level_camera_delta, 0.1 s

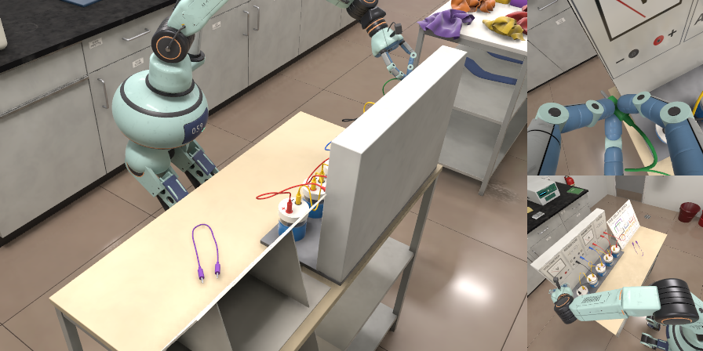R 426 727 1422, 50 63 -60, -82 57 -9, 7, tips 0 -9 143, 12 5 144, -11 4 144. Base. Camera 984, 1 61 79, 100 -2 0

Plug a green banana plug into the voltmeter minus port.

R499513467491515498493t500500501i492499497m507499497
